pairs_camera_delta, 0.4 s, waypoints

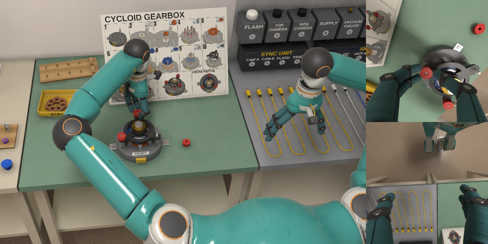R 301 26 1205, -4 69 72, -99 7 -12, 126, tips 0 -75 146, 12 74 147, -12 74 147. L -141 -35 1397, -6 67 74, 55 64 -54, 24, tips 0 22 145, 12 -20 147, -12 -19 147. Base. Camera 1081, 4 -69 -72

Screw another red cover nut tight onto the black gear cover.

R: position x=+0 y=+0 z=+0 | L: position x=+0 y=-1 z=+1 rotation rx=+2.3 ry=-37.9 rz=-39.5 grip=+2 thumb thumb_x=+0 thumb_y=+0 thumb_z=+0 index index_x=+0 index_y=-1 index_z=+0 middle middle_x=+0 middle_y=-1 middle_z=+0 | base forward=+0 left=+0 turn_left=+0.0
